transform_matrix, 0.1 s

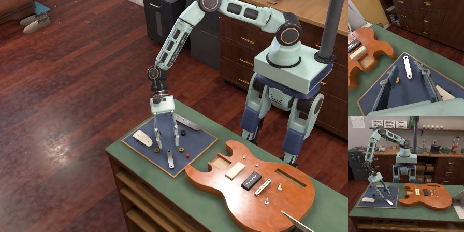R 631 -139 923, 45 57 -69, 78 -63 -1, 52. Base. Camera 1390 715 2097, -51 -54 -67, -68 73 -7
matrix: 0.438 0.780 0.448 0.631 0.536 -0.626 0.566 -0.139 0.722 -0.009 -0.692 0.923; gripper: 0.052
base: 0.000 0.000 0.000

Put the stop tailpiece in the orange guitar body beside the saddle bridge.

matrix: 0.438 0.779 0.448 0.634 0.536 -0.627 0.566 -0.135 0.722 -0.008 -0.692 0.921; gripper: 0.033
